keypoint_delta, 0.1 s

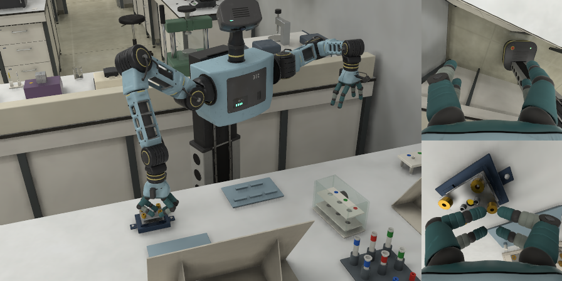R -210 937 1201, -2 99 -14, 98 0 -18, 14, tips 19 -15 109, 19 15 109, -19 15 108, -19 -15 109. L 535 777 1733, 0 100 0, -81 0 -59, 112, tips 19 66 131, 19 -66 131, -19 -66 131, -19 66 131. Base. Camera 988, -2 48 88, 100 4 0

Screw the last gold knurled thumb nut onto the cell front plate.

R502500500524500482518500524t500500500i500500500m500500500r500500500 L499500500501500500501500500 B500500500
